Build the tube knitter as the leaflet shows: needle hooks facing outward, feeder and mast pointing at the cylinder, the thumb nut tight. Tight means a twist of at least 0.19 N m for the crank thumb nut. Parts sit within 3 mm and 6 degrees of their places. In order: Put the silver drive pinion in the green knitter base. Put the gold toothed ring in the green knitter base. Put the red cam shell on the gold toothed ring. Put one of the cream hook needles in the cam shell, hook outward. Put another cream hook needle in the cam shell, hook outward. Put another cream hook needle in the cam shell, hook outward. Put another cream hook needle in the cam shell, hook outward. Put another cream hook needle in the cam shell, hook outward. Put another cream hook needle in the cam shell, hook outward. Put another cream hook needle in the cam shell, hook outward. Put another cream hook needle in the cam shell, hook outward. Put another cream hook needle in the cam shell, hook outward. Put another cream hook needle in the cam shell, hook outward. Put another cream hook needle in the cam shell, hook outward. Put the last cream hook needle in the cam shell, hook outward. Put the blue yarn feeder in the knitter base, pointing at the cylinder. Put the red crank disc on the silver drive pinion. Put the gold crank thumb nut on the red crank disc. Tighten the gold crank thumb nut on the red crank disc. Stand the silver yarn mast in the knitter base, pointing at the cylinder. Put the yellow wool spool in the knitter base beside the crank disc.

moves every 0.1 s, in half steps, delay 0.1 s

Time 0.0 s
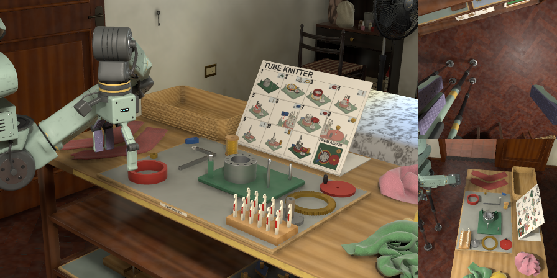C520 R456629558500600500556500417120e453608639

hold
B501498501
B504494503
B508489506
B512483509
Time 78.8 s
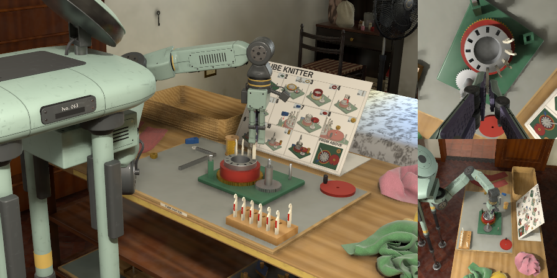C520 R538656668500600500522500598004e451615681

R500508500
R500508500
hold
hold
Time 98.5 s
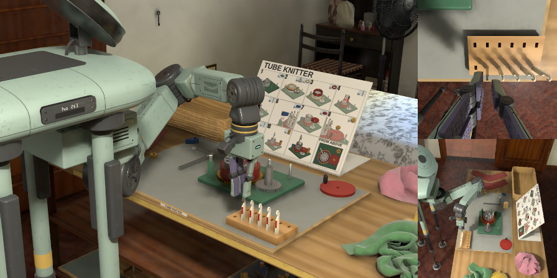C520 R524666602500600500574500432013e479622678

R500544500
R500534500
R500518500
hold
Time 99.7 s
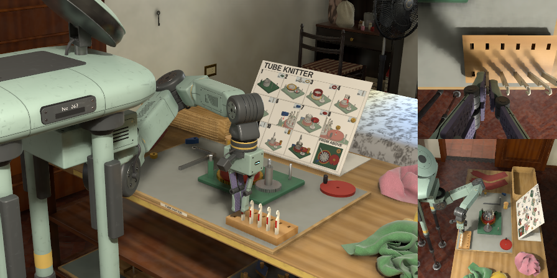C520 R525675602500600500574500433004e479626679

hold
R500474500
R499446502
R499420508500498500500
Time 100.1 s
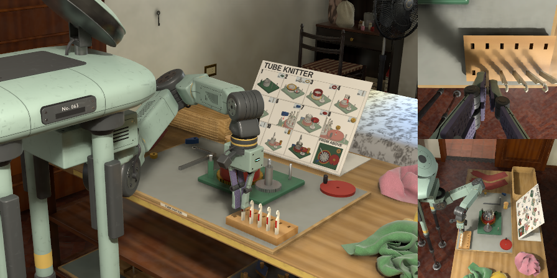C520 R525671602500600500574500433004e479625679

R499408521500492500500
R500416555499482502500
R499438590501474503500
R498462611502470501500
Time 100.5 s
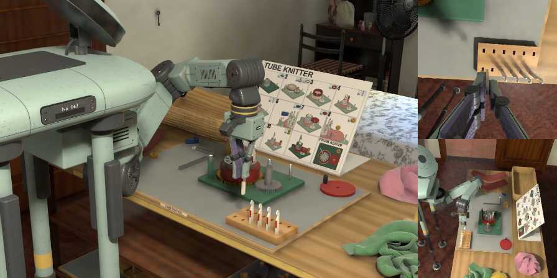C520 R524654610500600499579500439004e474619679

R499476620502468501500e416506522
R499488620502468501500e408486511
R499496622502468501500e413488506
R497504620503470499500
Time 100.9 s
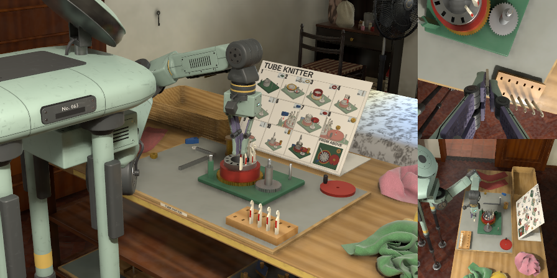C520 R524649635500600499591500459004e456620683

R499514616502470501500
R498528592502478501500e449500500
R500534563503488499500e458490494
R499522534503494499500e476494496
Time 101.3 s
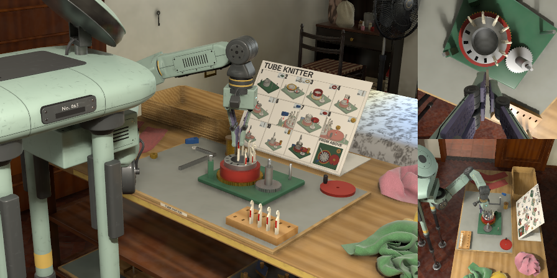C520 R524653657499600499597500477004e444621684

hold
hold
R500500500
hold
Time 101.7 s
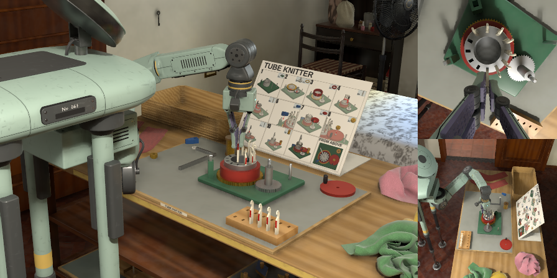C520 R524655660500600500598500478004e441620684

R500506500
R501510498
R500510500
R500510500
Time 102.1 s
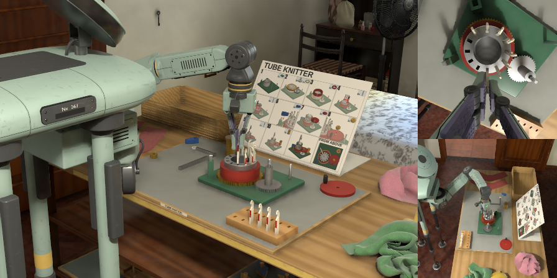C520 R524656659500600500598500478004e441621684

R500508500
R500508500
hold
R500502500
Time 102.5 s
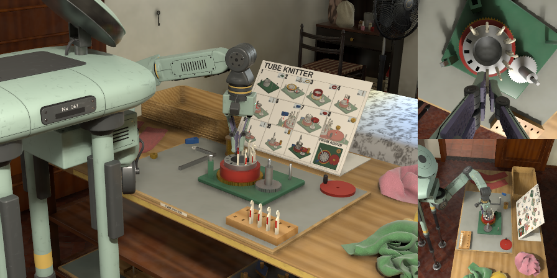C520 R524658660500600500598500478004e441622685

hold
hold
R500514500
R500526500
R500532500
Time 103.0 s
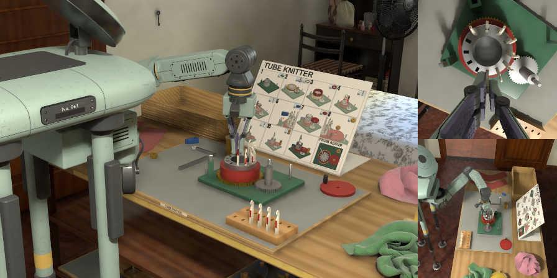C520 R524660660500600500598500478004e441622685

R500528500
R500522500
R500514500500500500514
R500506500500500500503
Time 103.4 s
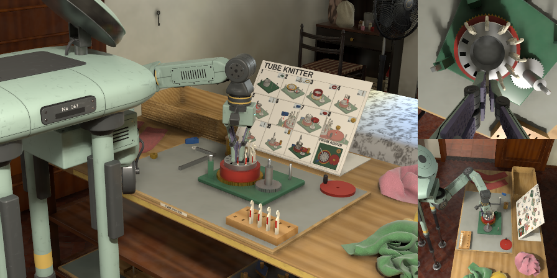C520 R524666660500600500598500478004e440625686

hold
hold
hold
hold
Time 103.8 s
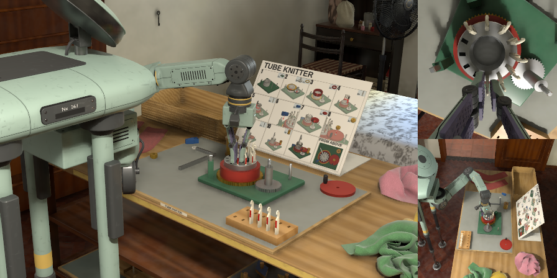C520 R524666660500600500598500478008e440626686

hold
hold
R500472500
R500440500
R501416496
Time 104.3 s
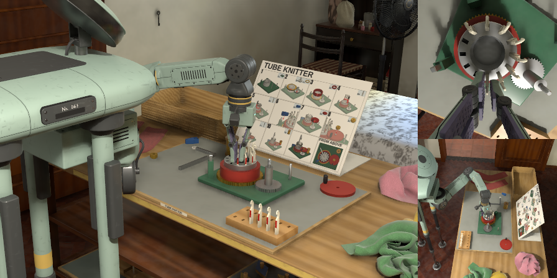C520 R524664660500600500598500478008e440625686

R503408486500504500505
R505430442500516500500
R508460395500526500500
R513494369500532500500e556470485
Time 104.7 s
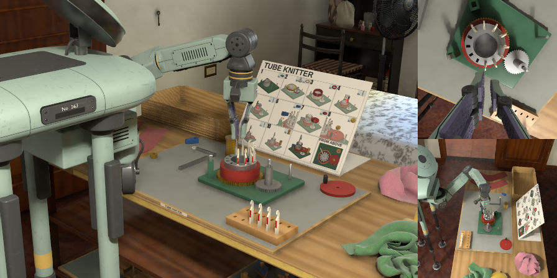C520 R525647655500600500596500474011e444616682

R512516365499532502500
R512534367499532502500
R511542369498532499500
R512550371498532499500e604522487
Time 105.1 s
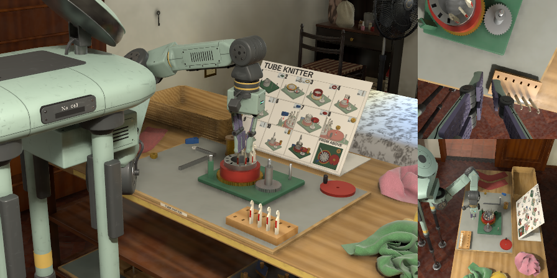C520 R527648627500600501588501452013e458611679

R510556379498530499500e607528484
R508560403497524501500e585518480
R504556432498516499500e564524486
R502536463e540526495
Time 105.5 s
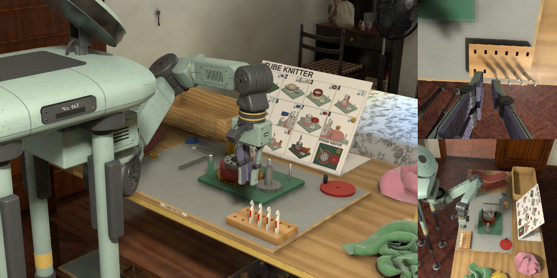C520 R529660602500600501576501435013e478614674

hold
R501502498
hold
hold
